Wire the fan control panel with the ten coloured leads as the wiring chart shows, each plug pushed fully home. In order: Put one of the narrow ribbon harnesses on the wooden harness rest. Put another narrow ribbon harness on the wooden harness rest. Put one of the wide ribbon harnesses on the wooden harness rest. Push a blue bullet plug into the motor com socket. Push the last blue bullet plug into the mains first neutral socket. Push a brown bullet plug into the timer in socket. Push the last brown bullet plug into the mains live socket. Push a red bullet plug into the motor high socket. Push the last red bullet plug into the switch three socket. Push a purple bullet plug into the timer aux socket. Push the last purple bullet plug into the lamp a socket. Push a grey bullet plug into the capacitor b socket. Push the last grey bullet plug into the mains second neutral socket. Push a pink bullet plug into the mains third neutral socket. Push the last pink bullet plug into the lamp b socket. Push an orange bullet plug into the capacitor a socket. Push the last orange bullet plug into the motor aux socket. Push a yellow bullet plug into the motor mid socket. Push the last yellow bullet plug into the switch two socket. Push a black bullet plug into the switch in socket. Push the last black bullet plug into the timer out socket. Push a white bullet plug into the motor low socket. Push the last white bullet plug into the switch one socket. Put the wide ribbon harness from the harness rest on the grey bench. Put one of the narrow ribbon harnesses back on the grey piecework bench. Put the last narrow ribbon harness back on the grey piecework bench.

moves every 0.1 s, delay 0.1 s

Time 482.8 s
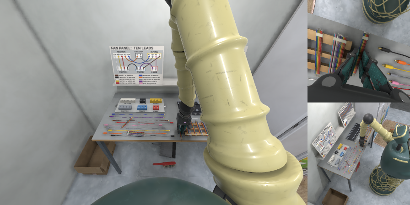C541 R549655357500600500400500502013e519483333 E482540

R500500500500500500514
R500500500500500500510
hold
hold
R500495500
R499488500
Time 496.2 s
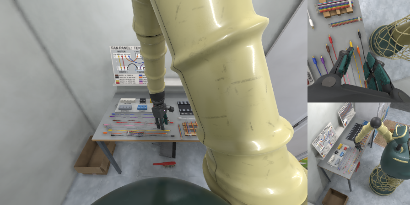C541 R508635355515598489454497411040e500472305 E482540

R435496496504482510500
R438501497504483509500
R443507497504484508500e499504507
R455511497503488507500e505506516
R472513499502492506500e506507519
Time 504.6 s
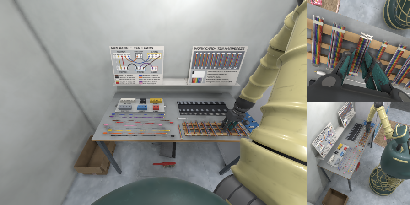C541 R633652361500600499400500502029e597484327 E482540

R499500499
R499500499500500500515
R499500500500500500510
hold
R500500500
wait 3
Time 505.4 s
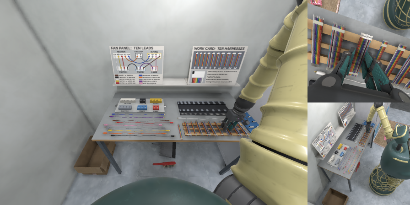C541 R633652361499600499400499502035e597484327 E482540

hold
R499498500
R500494500501500500500
R500483500
R500458499
R499438499e467464468
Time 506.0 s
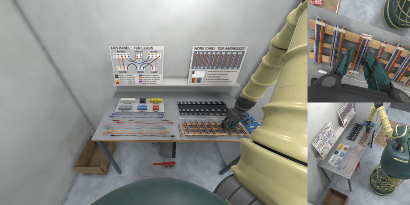C541 R633649361499600500400499502039e596482325 E482540

R498442499e469469470
R497459499e477480480
R500481501e488491491
Re496498499
hold
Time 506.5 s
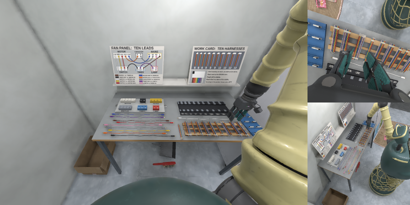C541 R633625361500600500400500502039e583469313 E482540

hold
hold
hold
R499500500
R498500499
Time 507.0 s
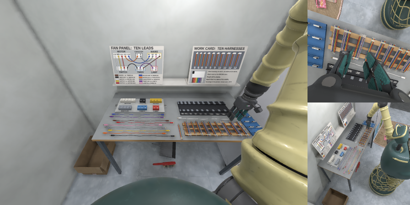C541 R633625361499600500400499502039e583469313 E482540

hold
hold
hold
hold
R499499500500499500500
R496500501499496500500
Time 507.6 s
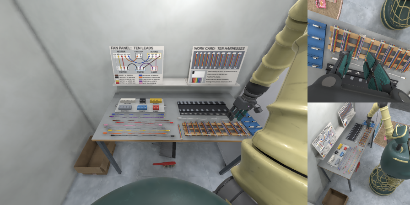C541 R633625360499600500400499502039e583469313 E482540

R492500503498493500500
R488500505497489501500
R485500506496485501500
R482501507495481502500
R478501508494477502500e491503509
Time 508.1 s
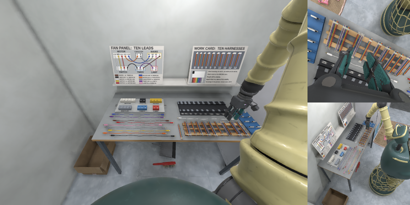C541 R628625363499600495401498485039e580469315 E482540

R476501508494474503500e488504511
R474501508493471503500
R471501508491468504500
R469502508490465505500e487507514
R469502508489463505500e484508515
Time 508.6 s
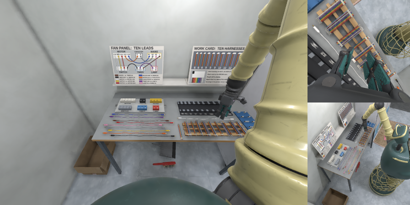C541 R613626368500598479427486434039e572472323 E482540

R467501507487461506500e483508515
R466501506486460506500e482509516
R467501507485459507500e482510516
R467501507483458507500e482511517
R467500508482457508500e480512517
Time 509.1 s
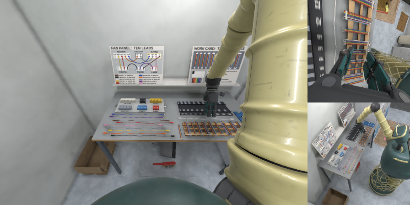C541 R595627372513590459494459409039e562477332 E482540

R467499509481457508500
R467499509479458508500
R467498510478459508500
R467499511477459507500
R466499512477460506500
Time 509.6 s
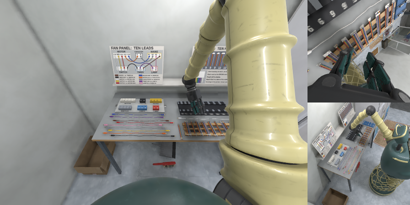C541 R577627377540575447563436456039e550485340 E482540

R465498513476462506500e479516514
R465497514476464505500e483516513
R465498514476466504500e481516513
R464497514476468503500e480516512
R463497513476470501500e481516511
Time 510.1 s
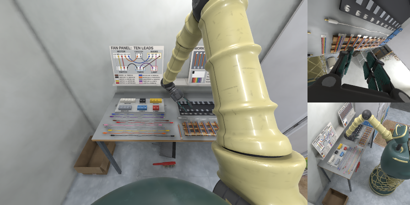C541 R560625385566559454574440529039e541492346 E482540

R463498513478472501500e482516510
R464498513479474500500e483515509
R465497511480476499500e484514509
R466497509481479498500e485513507
R468497508483481498500e486513506
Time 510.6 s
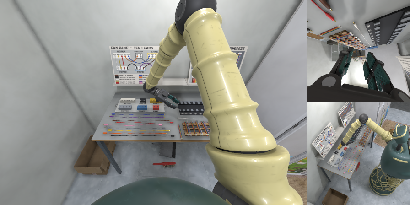C541 R538624392587543474541469586039e530502352 E482540

R470498508485483498500e488512505
R473498506487485498500e490510505
R476498505489488498500e491509504
R479498504491490498500e492507503
R483498503492492498500e494506503
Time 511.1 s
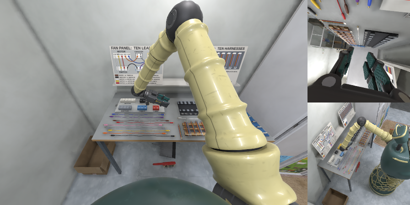C541 R523622396593535490514492599039e525507355 E482540

R487498501494494498500e495505502
R492499501496495499500e497503501
R495500500e498502500
Re499501500
hold
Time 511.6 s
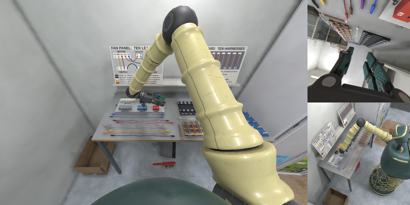C541 R518622397594533496505500600039e523508355 E482540

R500499500
hold
R500500500500500499504
R500504500e493501499
R500510500e485502497
R500521499500500500497e479509499
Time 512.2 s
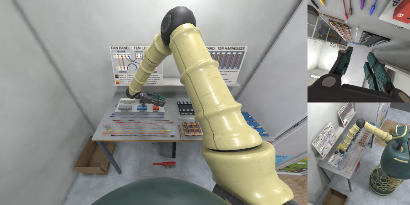C541 R518624397595532496505500600043e520509355 E482540

R500531499e483518506
R499536501e488524511
R500534501e492524511
R500523499e495518508
R499512499
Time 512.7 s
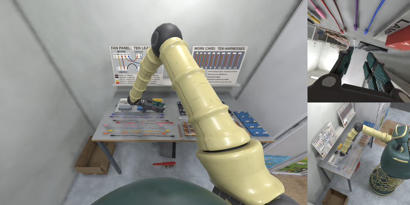C541 R518640397595532495505500600040e513520359 E482540

hold
hold
R500500500500500500480
R500504499
R501509499
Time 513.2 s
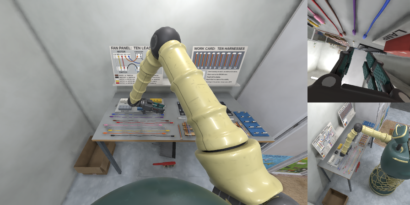C541 R518642397595532495505500600020e513522360 E482540

R502517500500499500500
R503523500
R502520499500499501500e499514506
R501514499e502510505
R501508500
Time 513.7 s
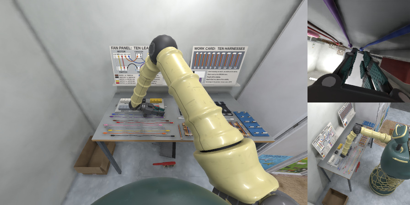C541 R519651397595532497504500600020e511527362 E482540

R500504501
R500504501
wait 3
R500503501
hold
R500503501500500501490
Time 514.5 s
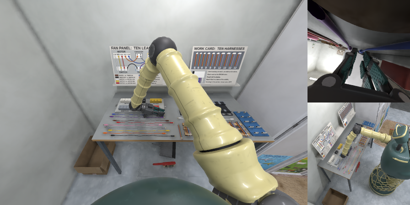C541 R519652397595532497504500600020e511529363 E482540

R500503501500500501490
R500503501500500501490
R500503500500500501495
R500503500500500501495
hold
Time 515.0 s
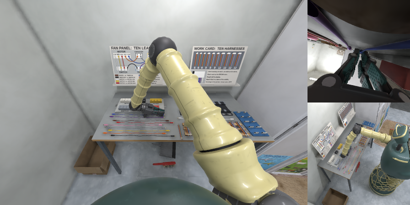C541 R519652397595532497504500600009e511529363 E482540

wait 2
R500497500
R500489499
R499473500e508478493
R496460502502501501500e511470490
R492461506505505505500
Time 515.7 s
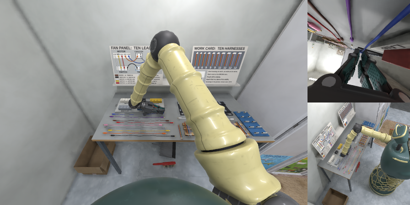C541 R518644397594533497503500600008e513524361 E482540

R487469510508509508500
R479479515512513511500
R472486518515515515500
R469488519517516517500e515491499
R469488518518517517500e517491499
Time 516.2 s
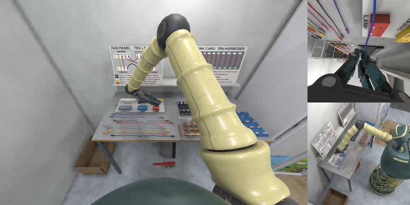C541 R508631405584553487526481595008e519513357 E482540

R469490518518518518500
R469491519518518518500
R469491519518518518500
R469491519518517518500
R469492518518517518500e514489496
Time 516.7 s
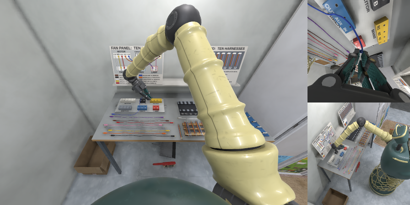C541 R491625415557581486563467570008e526507356 E482540

R467492518519517518500e513488495
R467492518519518519500e509487493
R467493517519518519500e506487491
R467493517519517518500
R467494517518517518500
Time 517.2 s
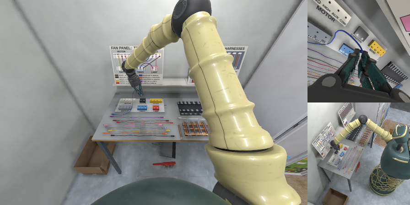C541 R471620427523597507593476529008e530500351 E482540

R467496517518517518500
R468500515517516517500
R473508512514512513500
R481515508510508509500
R490520505506505506500e486505500
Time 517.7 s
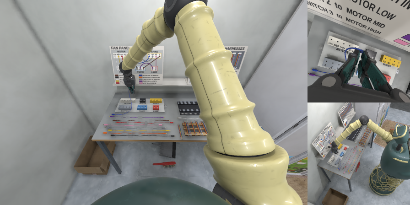C541 R457621434503596529600496501008e523496347 E482540

R497519502e492507504
R500514500e495505503
R500508499e497503501
Re499501500
hold
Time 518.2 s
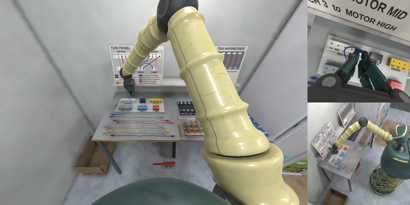C541 R455629435500595532600500498008e518499347 E482540

hold
R501504500
R501509500
R500519500
R499527500501501500500
R499528500e489514506
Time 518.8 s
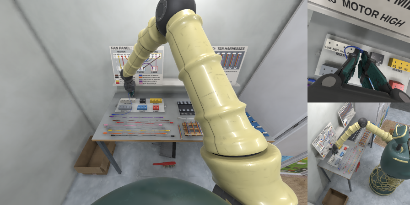C541 R456633435501595532600500498008e516501348 E482540

R500522499e494512506
R501513500e496507504
R500509500e496505503
R499508500e497505502
R500509500e497505502
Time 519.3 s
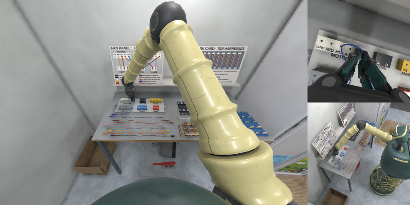C541 R455644435501595533600500497008e512506351 E482540

R501509500e497506503
R501508500e498505503
R501507500e499504502
Re500503502
hold
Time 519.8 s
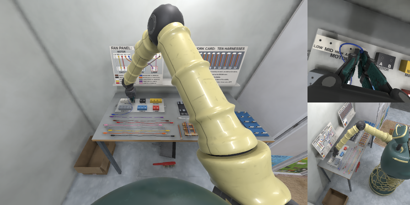C541 R455646435500594534600500498008e511507351 E482540

hold
R502503500
R502502500498500500514
R502501500499500500509
R501500500
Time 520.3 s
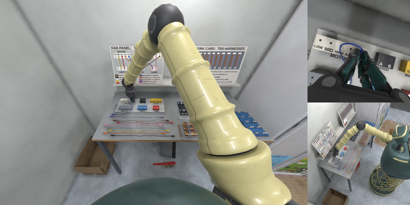C541 R456646435500594533600501498015e512507351 E482540

hold
hold
hold
hold
R500494498
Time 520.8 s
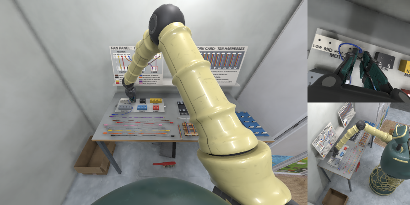C541 R456646435500594533600500498018e512507351 E482540

R499486495
R499473491
R499463488
R500455487
R501450487e520471482
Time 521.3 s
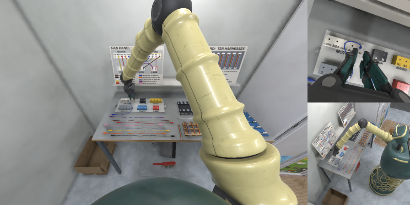C541 R455630430500594533600500498018e515496344 E482540

R499447487498501501500
R497450486496503503500
R491467486492508507500
R486487486489512511500
R482503487486515515500
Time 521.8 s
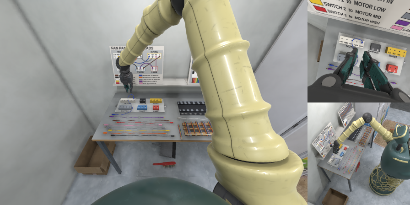C541 R452610424495596526599508489018e525487339 E482540

R481510487483517518500e532521527
R480512486482519520500e535525530
R480512486482519520500e534526527
R481513486482519520500
R481514487482519520523
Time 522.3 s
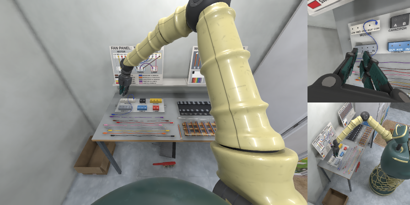C541 R442615416467594503582530452018e540496350 E482540

R481513488482519520500
R482513488482519520500
R482514487483519521500
R483516487483519521500
R483517488482519520500
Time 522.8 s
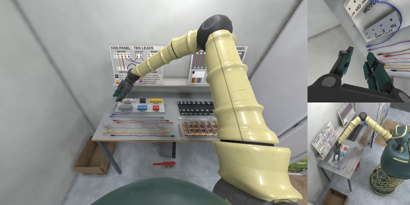C541 R431622409434575494547534418041e557513362 E482540

R484517489482519520500
R485516488483518519500
R488515488485517518500
R490516490487515516500
R492518492489512513500
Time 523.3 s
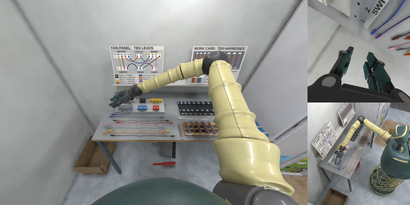C541 R423630403412548501508515401041e575544373 E482540

R493519493491511511500
R495519495493509510500
R497520496494506508500
R499517498496504505500
R499510499
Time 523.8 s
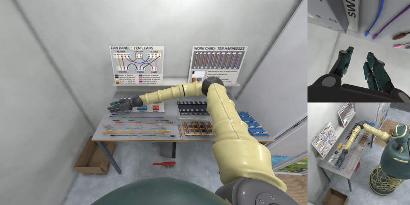C541 R420640400406533509490501400041e585578375 E482540

R500504499
hold
hold
R500502500500500500476
R499504500
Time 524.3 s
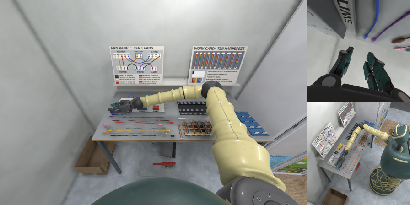C541 R420642400406532510489500401036e586584374 E482540

R498508500
R498515500
R499521500
R499520500
R499515500
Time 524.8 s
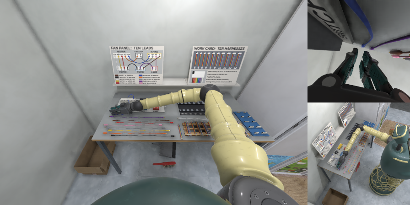C541 R420649400406532510490500401017e585589374 E482540

R499509499
R499504499
hold
hold
R499502500499500500484
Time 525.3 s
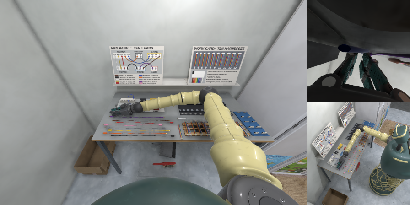C541 R419652400406532510490500401016e585594374 E482540

hold
R500502500500500499500
R500502499
hold
hold
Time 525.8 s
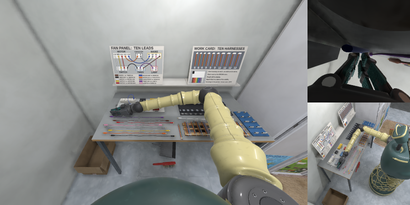C541 R419652400406532510490500401008e585593374 E482540

R500496499
R500488499
R501471500501499499500
R502459501502498498500
R507463504503496496500
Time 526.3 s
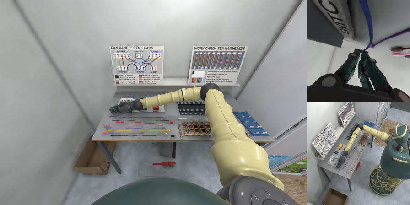C541 R420644400406533509490501400008e585587374 E482540

R513474507506493493500
R518482510508490491500
R522488512510489488500
R524492513511488486500
R528491516513485484500
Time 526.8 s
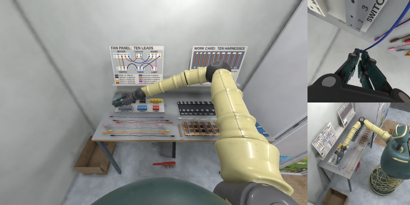C541 R430632405412548500510517402008e582548372 E482540

R533490518515483482500
R538489521517482480500
R539489520517482480500
R539489519517481480500
R538490519517481479500
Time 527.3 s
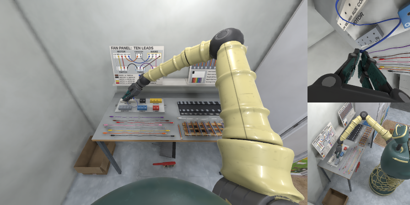C541 R448626414432573493545534417008e574523365 E482540

R538491518517481479500
R539491518518481480500
R539493517518482480500
R538494518517482480500
R537494517517481480500e477473481
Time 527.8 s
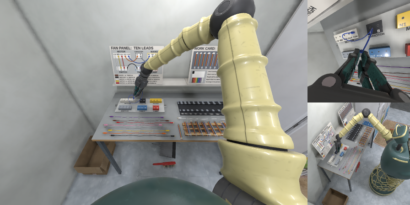C541 R472621425467594503583531454008e560499353 E482540

R538494517518481480500e477474480
R539496516517482480500e475475480
R537498515516483481500e472478481
R531505513514485484500e471484485
R524513510511488487500e471492491
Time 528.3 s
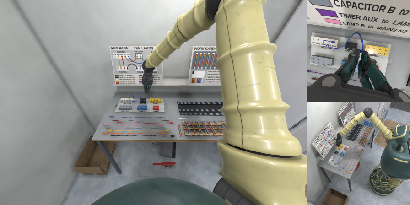C541 R492620433495596526599508491008e549488343 E482540

R515519506507493491500e475500498
R506521502504497496500e481505502
R501516500e488505503
R501508499e494503502
R500503499
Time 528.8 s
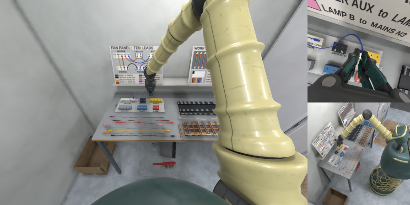C541 R496628434501595532600500497008e541489343 E482540

hold
hold
hold
R501502499
R501507500
R501515501500499500500
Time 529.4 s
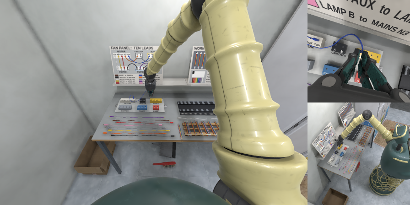C541 R496629434500595532600500497008e540490344 E482540

R501523501
R501526500
R501523499
R502516499
R501509499
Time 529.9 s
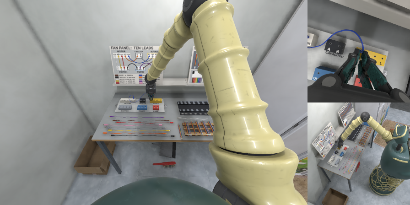C541 R497640435500595532600500498008e536495348 E482540

R501507499
R501508499
R501508500
R501509500
R501509500499500499500
